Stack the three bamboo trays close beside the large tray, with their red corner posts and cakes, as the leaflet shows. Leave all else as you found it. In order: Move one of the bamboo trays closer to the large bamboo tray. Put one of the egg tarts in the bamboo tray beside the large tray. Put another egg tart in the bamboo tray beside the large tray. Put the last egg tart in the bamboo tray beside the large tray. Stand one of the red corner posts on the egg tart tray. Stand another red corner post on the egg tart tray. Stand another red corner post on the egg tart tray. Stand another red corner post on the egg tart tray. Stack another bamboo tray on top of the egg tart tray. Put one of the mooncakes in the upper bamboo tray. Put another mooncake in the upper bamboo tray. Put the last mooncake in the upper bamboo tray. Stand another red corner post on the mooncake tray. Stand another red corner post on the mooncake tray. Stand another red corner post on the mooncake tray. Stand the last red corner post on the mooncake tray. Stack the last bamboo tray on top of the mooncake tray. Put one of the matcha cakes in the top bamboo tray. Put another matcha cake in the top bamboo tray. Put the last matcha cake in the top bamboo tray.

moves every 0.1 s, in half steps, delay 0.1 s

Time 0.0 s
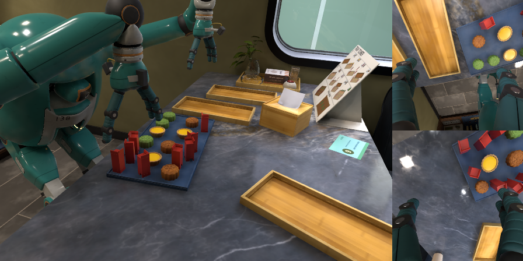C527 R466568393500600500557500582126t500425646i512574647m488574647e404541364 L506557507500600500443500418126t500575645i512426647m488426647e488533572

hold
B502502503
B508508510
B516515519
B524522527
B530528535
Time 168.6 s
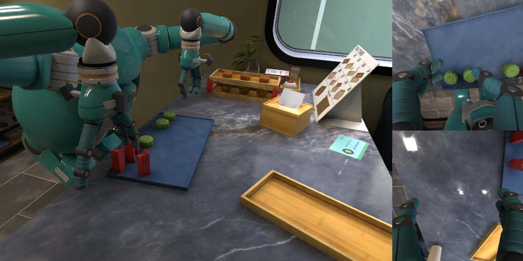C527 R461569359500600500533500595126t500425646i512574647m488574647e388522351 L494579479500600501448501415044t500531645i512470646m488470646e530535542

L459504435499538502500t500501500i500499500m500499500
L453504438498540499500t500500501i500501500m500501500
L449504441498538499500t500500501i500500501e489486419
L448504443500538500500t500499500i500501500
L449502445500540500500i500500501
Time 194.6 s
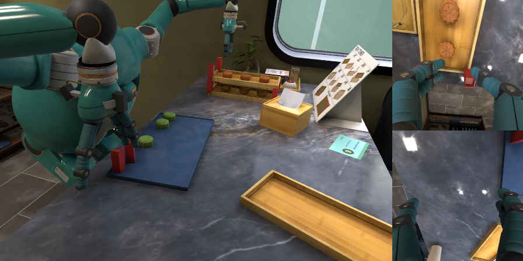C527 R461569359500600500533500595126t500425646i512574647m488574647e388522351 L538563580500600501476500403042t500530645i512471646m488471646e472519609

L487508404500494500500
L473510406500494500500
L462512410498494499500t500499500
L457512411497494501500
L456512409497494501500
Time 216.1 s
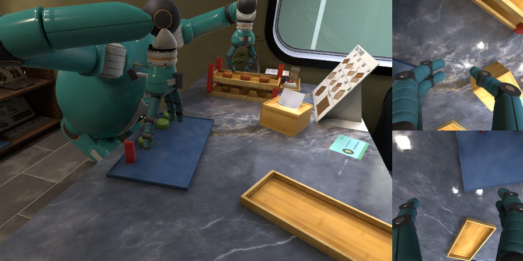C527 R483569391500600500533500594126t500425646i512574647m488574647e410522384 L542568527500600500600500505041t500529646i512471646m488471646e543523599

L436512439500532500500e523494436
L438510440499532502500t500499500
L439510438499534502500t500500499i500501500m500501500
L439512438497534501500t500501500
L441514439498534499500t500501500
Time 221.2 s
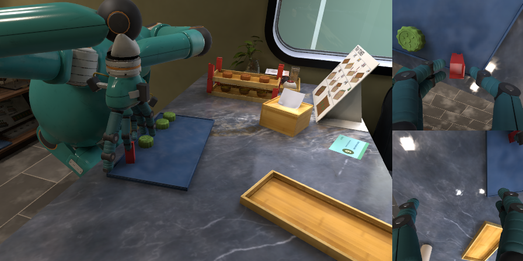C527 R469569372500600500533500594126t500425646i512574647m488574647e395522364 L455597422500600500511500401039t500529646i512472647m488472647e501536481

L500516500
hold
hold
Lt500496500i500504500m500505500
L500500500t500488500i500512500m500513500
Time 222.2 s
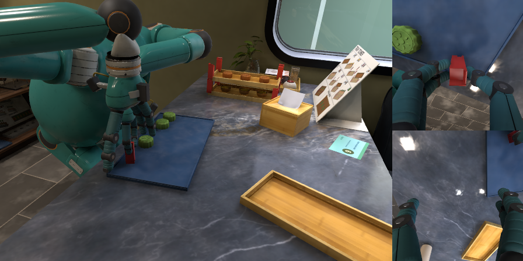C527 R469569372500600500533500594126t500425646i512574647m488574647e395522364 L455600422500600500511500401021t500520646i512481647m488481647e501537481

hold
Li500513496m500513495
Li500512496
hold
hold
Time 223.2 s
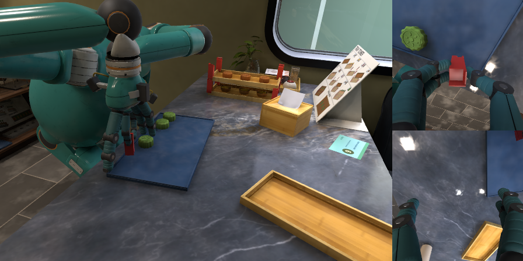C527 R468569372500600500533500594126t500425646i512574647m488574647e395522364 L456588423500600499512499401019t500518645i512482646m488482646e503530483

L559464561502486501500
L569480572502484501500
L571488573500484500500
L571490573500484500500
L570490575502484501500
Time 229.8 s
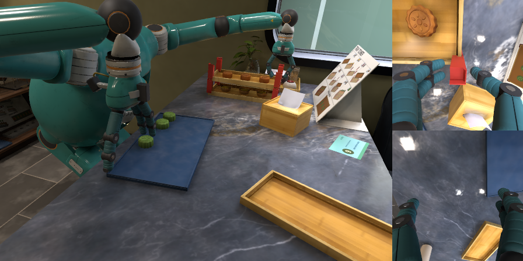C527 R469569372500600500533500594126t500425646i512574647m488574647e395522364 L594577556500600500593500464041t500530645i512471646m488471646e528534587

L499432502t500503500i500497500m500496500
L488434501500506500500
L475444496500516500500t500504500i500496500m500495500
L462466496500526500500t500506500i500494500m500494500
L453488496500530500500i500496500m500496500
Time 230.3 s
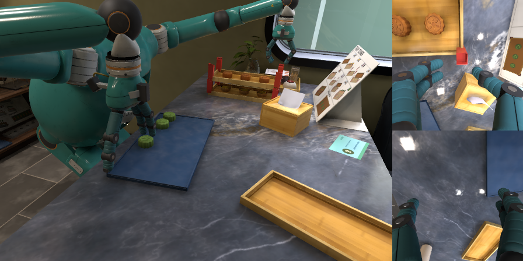C527 R469569372500600500533500594126t500425646i512574647m488574647e395522364 L589562555500600500589499454050t500534645i512467646m488466646e526528587

L453500499500528500500t500508500i500492500m500493500e473494540
L458500499500526500500t500504500i500496500m500496500
L465500498499522502500t500506500i500493500m500493500
L476500499501514503500
L489500499499506502500
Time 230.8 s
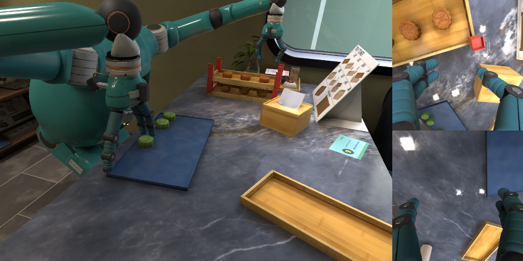C527 R469569372500600500533500594126t500425646i512574647m488574647e395522364 L579562555500600500577500436066t500542645i512459646m488458646e521527595

L496500498
L498500499500502500500
L500500500
hold
hold
hold
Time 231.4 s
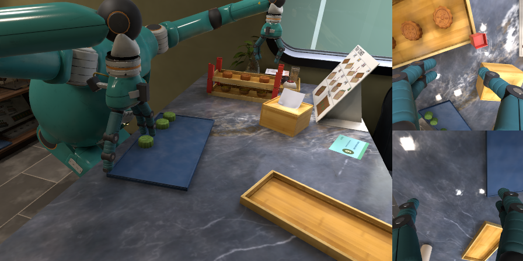C527 R469569372500600500533500594126t500425646i512574647m488574647e395522364 L578562555500600500576500435069t500544645i512457646m488457646e520528596

B500500499
B501497496
B502492491
B504488486
B505484482
B505480478
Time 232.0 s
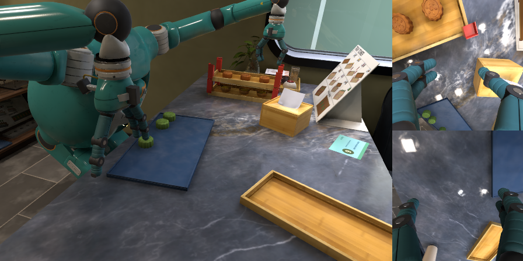C527 R463569365500600500536500593126t500425646i512574647m488574647e390522360 L580562544500600500573500432069t500544645i512457646m488457646e524528586

B506476473
B507474470
B508471467
B508468464
B508466461
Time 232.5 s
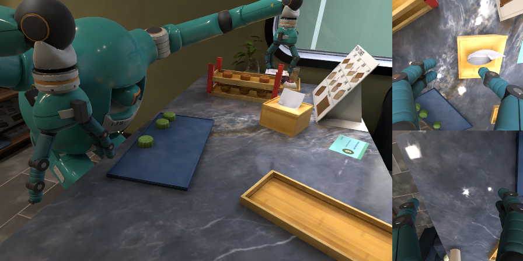C527 R445569345500600500547500588126t500425646i512574647m488574647e371522349 L582562508500600500565500424069t500544645i512457646m488457646e531528557

B509464459
B510463457
B510462456
B509461456
B509461456
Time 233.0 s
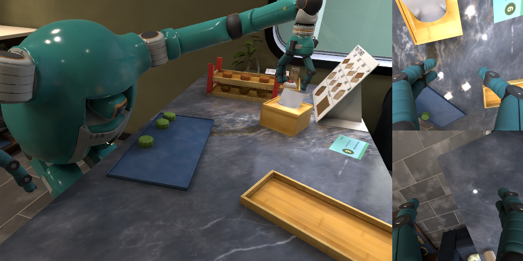C527 R416569320500600500561500579126t500425646i512574647m488574647e344522337 L578562460500600500552500414069t500544645i512457646m488457646e536528517

B510462456
B510463457
B509464459
B508466461
B508468464
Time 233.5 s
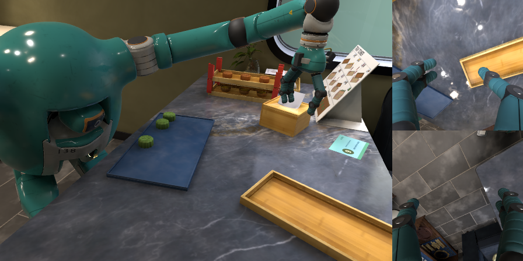C527 R385569302500600500573500569126t500425646i512574647m488574647e316522329 L567562414500600500537500407069t500544645i512457646m488457646e534528476

B508471466
B507474469
B506477473
B505480478
B505483482
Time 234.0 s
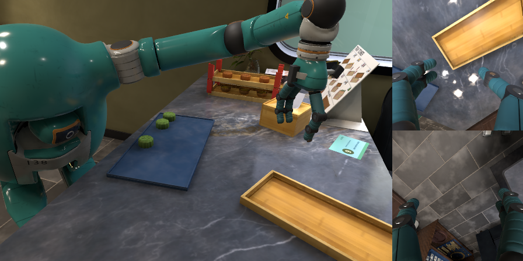C527 R361569292500600500580500560126t500425646i512574647m488574647e296522327 L555562383500600500527500404069t500544645i512457646m488457646e529528449

B504487486
B502492490
B501496495
hold
hold
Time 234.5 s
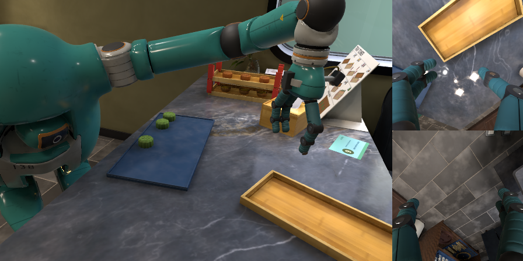C527 R354569290500600500582500558126t500425646i512574647m488574647e290522326 L550562375500600500524500403069t500544645i512457646m488457646e527528441

hold
hold
L500500500
L508506497500508500500t500504500i500496500m500496500
L517510497500516500500
L524516496500522500500t500511500i500490500m500490500
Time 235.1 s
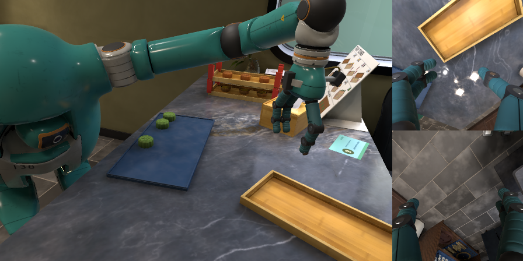C527 R354569290500600500582500558126t500425646i512574647m488574647e290522326 L552563374500600500520500402072t500545645i512456646m488455646e527528441

L530520495500528500500t500503500i500497500m500497500
L532520494500532500500t500510500i500490500m500491500
L532520494500532500500t500502500i500497500m500498500
L532520494500532500500t500510500i500489500m500490500
L533520496501530498500t500504500i500499500m500498500
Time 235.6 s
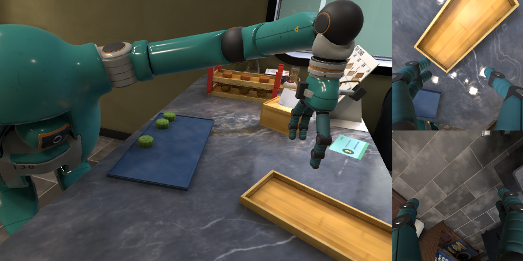C527 R354569289500600500582500558126t500425646i512574647m488574647e290522326 L560568373499600500493500400091t500555645i512446647m488447647e527530436

L530522497499530497500t500509500i500491500m500491500
L530522497498532499500t500503500i500499500m500498500
L531520496500532500500t500508500i500490500m500490500
L532520494500532500500t500504500i500498500m500498500
L532522494500532500500t500509500i500490500m500491500
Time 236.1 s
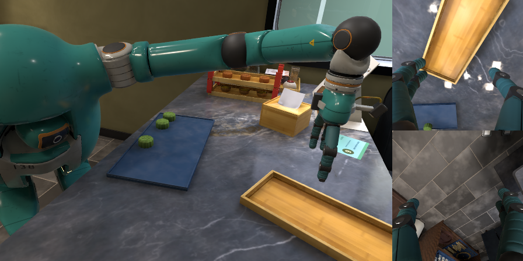C527 R354569290500600500582500558126t500425646i512574647m488574647e290522326 L568573372499600500464500407110t500565646i512437647m488437647e527533431

L530526495501530498500t500502501i500498500m500498500
L524540496501530498500t500507500i500490499m500490499
L516554499500528500500t500502500i500498500m500497500
L507558499498522499500t500509497i500490497m500490497
L501554498498518499500t500503499i500498500m500498500
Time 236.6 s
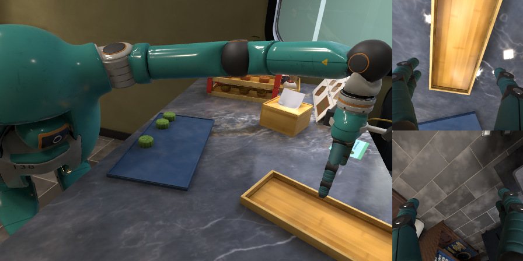C527 R354569289500600500582500558126t500425646i512574647m488574647e290522326 L575584371499600500439500420126t500572646i512428646m488428646e528538428

L501542498500512500500t500510495i500490495m500490495
L499530497500508500500t500516490i500484490m500484490
L498516499t500523483i500476485m500476485
Lt500519485i500480487m500480487
hold
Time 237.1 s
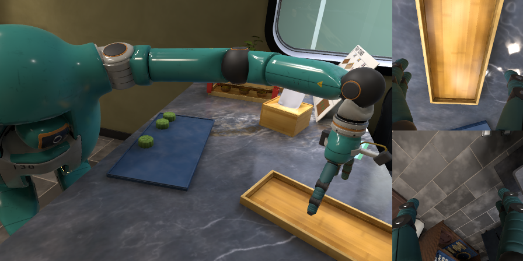C527 R354569289500600500582500558126t500425646i512574647m488574647e290522326 L575593371500600500433500426126t500594633i512407635m488407635e528541429

Lm500495496
L500502500
L502510501
L502522501
L502534501
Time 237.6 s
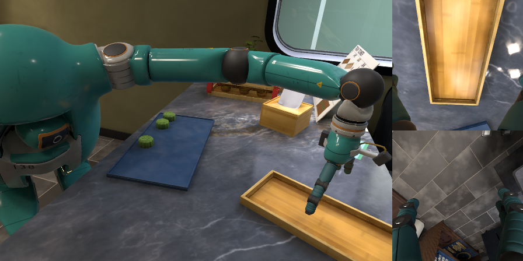C527 R354569289500600500582500558126t500425646i512574647m488574647e290522326 L575594371500600500433500426126t500601626i512400630m488400630e528542429

L502542501
L499546502
L499546502
L500548500
L498546499
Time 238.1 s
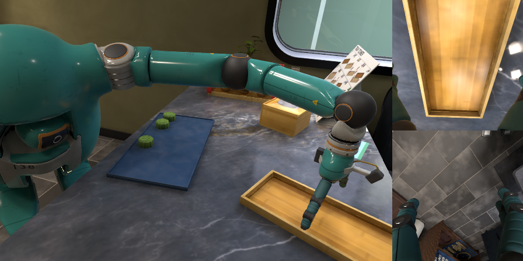C527 R354569289500600500582500558126t500425646i512574647m488574647e290522326 L575606371500600500433500426126t500601626i512400630m488400630e528547429

L500536500
L500524500
hold
L501502498
hold
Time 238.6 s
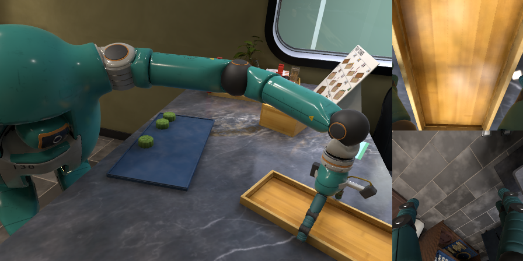C527 R354569289500600500582500558126t500425646i512574647m488574647e290522326 L575613371500600500433500426126t500601626i512400630m488400630e528549429

L500500500t500492508i500509506m500509506
Lt500488510i500513508m500513508
Lt500488510i500513508m500513508
Lt500486510i500510507m500510507
Lt500498501i500503502m500503502
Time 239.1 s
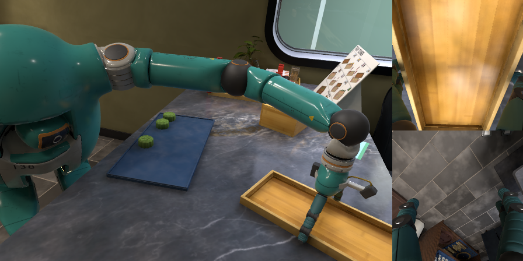C527 R354569290500600500582500558126t500425646i512574647m488574647e290522326 L575613371500600500433500426126t500591635i512411637m488411637e528549429

Lt500488506i500512506m500512506
Lt500477509i500522509m500522509
Lt500470511i500527510m500527510
hold
Lt500469512i500526510m500526510
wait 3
L498490499
L498476499
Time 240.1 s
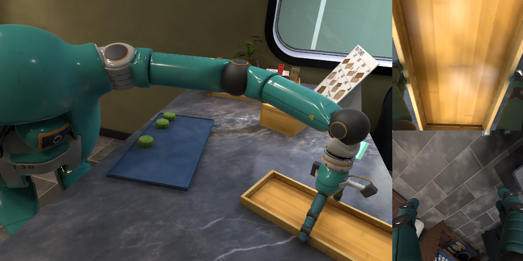C527 R354569290500600500582500558126t500425646i512574647m488574647e290522326 L575612371500600500433500426126t500589636i512414638m488414638e528549429

L500456500
L500444500
L502436501
L500438500
L494442504
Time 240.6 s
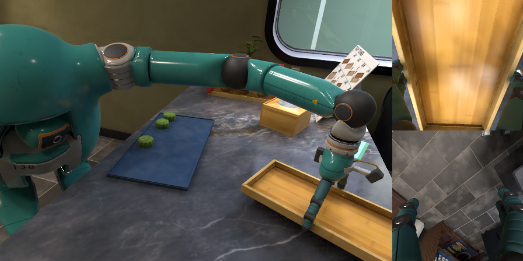C527 R354569289500600500582500558126t500425646i512574647m488574647e290522326 L575600371500600500433500426126t500589636i512414639m488414639e528543430

L486446506500502500500
L477450511500504500500e501470525
L469456513500506500500
L463464515500506500500
L458470517502506501500
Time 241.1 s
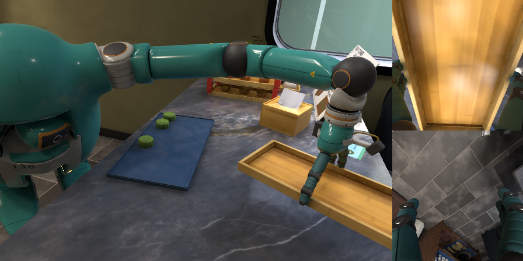C527 R354569289500600500582500558126t500425646i512574647m488574647e290522326 L569587373500600500431500428126t500589636i512414639m488414639e528536437

L455470518502508501500
L453470519499508502500
L454470520499508502500
L457468519500506500500
L455468518500506500500
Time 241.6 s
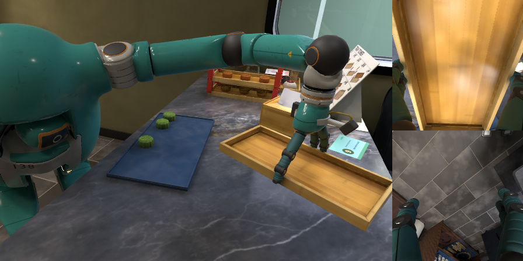C527 R354569290500600500582500558126t500425646i512574647m488574647e290522326 L557579378500600500426500433126t500589636i512414639m488414639e528532447

L456468521501508503500
L456468521501508503500
L455470518500506500500
L455470518500506500500
L456470516499508502500
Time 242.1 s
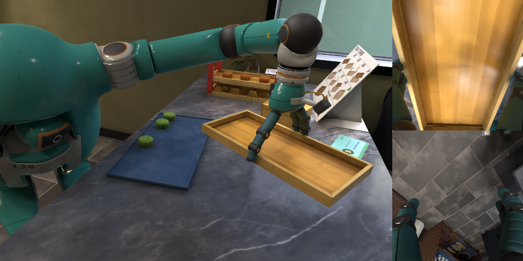C527 R354569289500600500582500558126t500425646i512574647m488574647e290522326 L545571384501600500422501438126t500589636i512414639m488414639e526529455

L460472513499508502500t500467512i500524509m500524509
L464476513502506501500
L470480510502504501500
L479486507
L491492504
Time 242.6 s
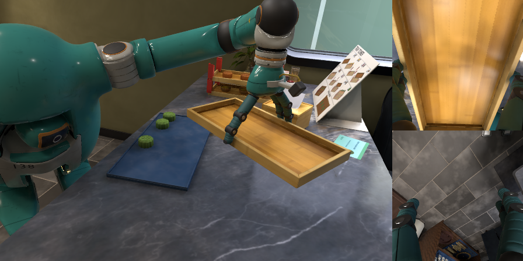C527 R354569289500600500582500558126t500425646i512574647m488574647e290522326 L535565387500600500418500442126t500589637i512414639m488414639e525527458

L497496501
hold
L500498500
hold
B499502501
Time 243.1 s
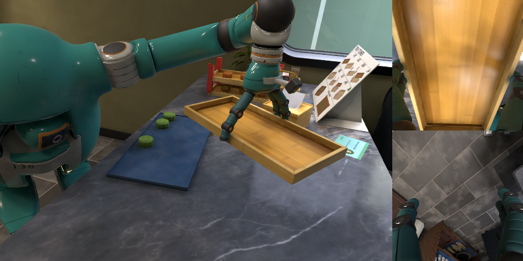C527 R354569289500600500582500558126t500425646i512574647m488574647e290522326 L534564387500600500418500442126t500589637i512414639m488414638e524527458

B498505504
B497508507
B497511510
B496514512
B494517515
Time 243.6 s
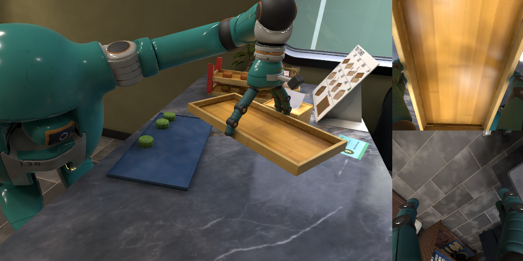C527 R361569293500600500580500560126t500425646i512574647m488574647e296522328 L539564396500600500420500440126t500589637i512414639m488414639e527527466

B492520517
B492522520
B491524522
L500500500500502500500 B490527524
B489530526
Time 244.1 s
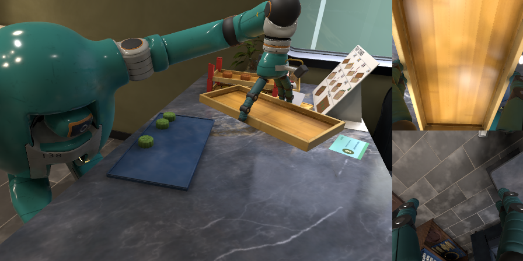C527 R379569302500600500575500566126t500425646i512574647m488574647e312522332 L548565419500600501425500434126t500589637i512414639m488414639e530527488

B488532528
B488533529
B487534530
B487536532
B486537533
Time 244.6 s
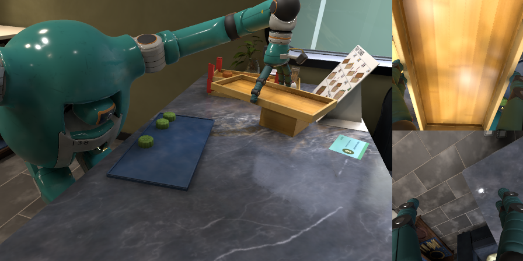C527 R404569319500600500567500574126t500425646i512574647m488574647e334522341 L558565454500600500432500426126t500589637i512414639m488414639e533527521

B485538534
B485539534
B486539534
B486539534
B485539535
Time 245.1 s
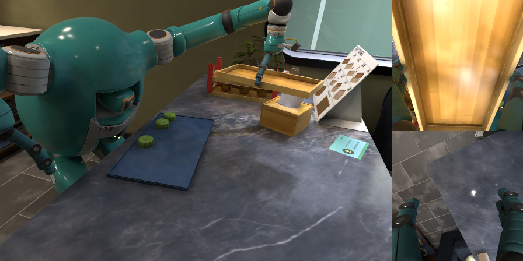C527 R430569341500600500557500582126t500425646i512574647m488574647e357522354 L566565495500600500442500418126t500589637i512414639m488414639e532526559

B485538534
B486537533
B487536532
L501498498 B487535531
B487534530
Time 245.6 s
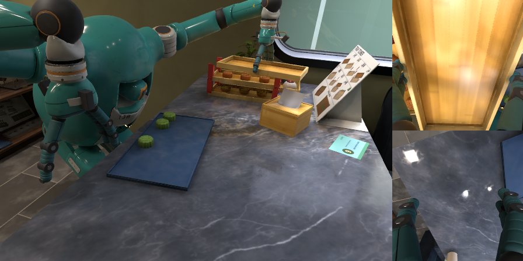C527 R452569366500600500546500589126t500425646i512574647m488574647e378522370 L567565535500600500453500412126t500589637i512414639m488414639e526527594

B488532529
B489530527
B490528525
B490526523
B491524520
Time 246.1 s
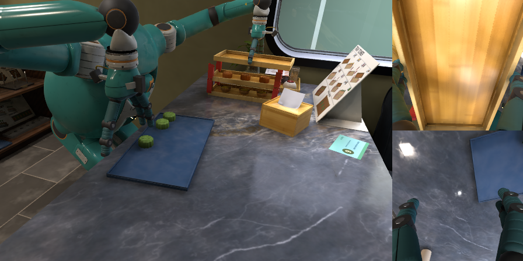C527 R467569388500600500537500593126t500425646i512574647m488574647e394522384 L565565568500600500462500407126t500589637i512414639m488414639e518527622

B492521518
B494518516
B495515514
B496512511
B497509508
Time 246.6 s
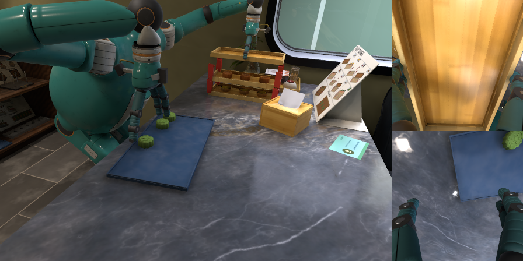C527 R475569401500600500532500595126t500425646i512574647m488574647e402522392 L562565586500600500468500405126t500589637i512414639m488414639e512527637

B498506505
B499503502
hold
hold
L501506494
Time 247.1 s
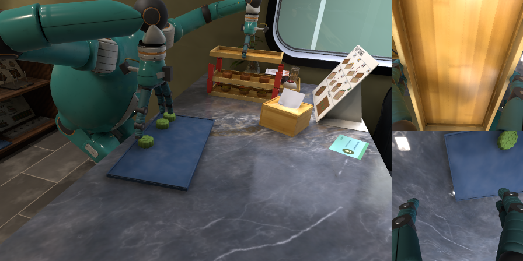C527 R476569403500600500531500595126t500425646i512574647m488574647e403522394 L562564589500600500468500405126t500589637i512414639m488414639e511527640

L502514492
L503518490
L504516488498502499500
L504518488
L502518492
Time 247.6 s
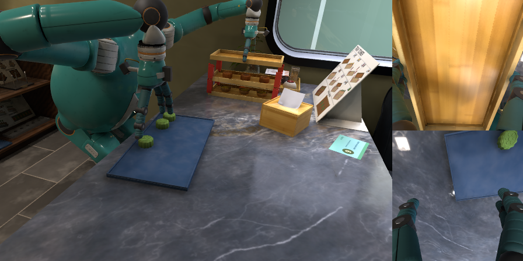C527 R476569403500600500531500595126t500425646i512574647m488574647e403522394 L563569586500600500468500405126t500589637i512414639m488414639e512528639

L502514496
L501510498
hold
hold
hold
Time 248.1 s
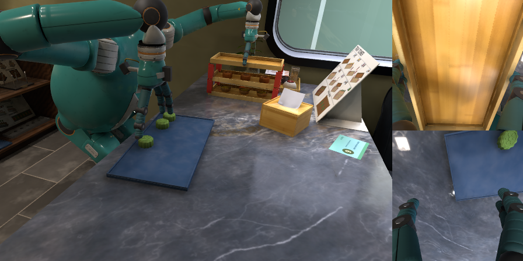C527 R476569403500600500531500595126t500425646i512574647m488574647e403522394 L563572586500600500468500405126t500589637i512414639m488414639e513528639

L499500502
L499502502
L499504502
L500504500
L500504500
L500506500
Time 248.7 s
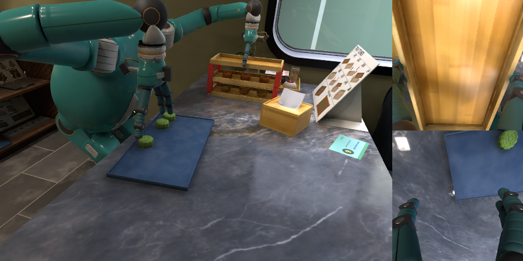C527 R476569403500600500531500595126t500425646i512574647m488574647e403522394 L563573586500600500468500405126t500589637i512414639m488414639e512528640

L499506502
L500506500
L498504499
L498504499
L500502500
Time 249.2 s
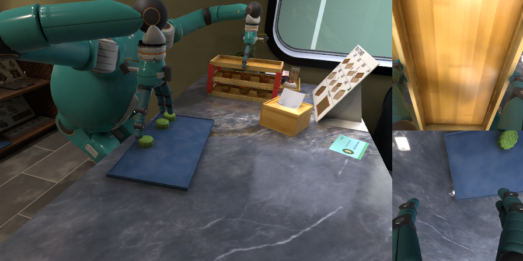C527 R476569403500600500531500595126t500425646i512574647m488574647e403522394 L563575586500600500468500405126t500589637i512414639m488414639e512529640

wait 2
L500500500t500484508i500512506m500512506
Lt500499500i500500501m500500501
Lt500501499i500499499m500499499
Lt500503498i500498498m500498498
Lt500503497i500497497m500497497
Lt500507494i500491495m500491495
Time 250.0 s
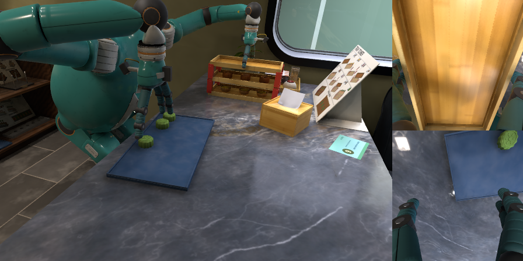C527 R476569403500600500531500595126t500425646i512574647m488574647e403522394 L563575586500600500468500405126t500592634i512411636m488411636e512529640

Lt500507494i500491495m500491495
Li500493496
hold
Lm500499499
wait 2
L500478500
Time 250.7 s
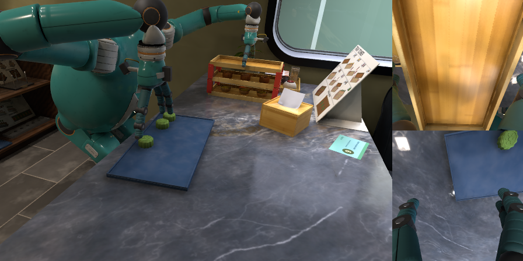C527 R476569403500600500531500595126t500425646i512574647m488574647e403522394 L563575586500600500468500405126t500599628i512402631m488402631e512529640

L499454497
L489438486500498500500t500497502i500502501m500502502
L479434471t500497503i500503501m500504502
L463454448502498501500t500496504i500505503m500505503
L453482429502496501500t500495504m500504503
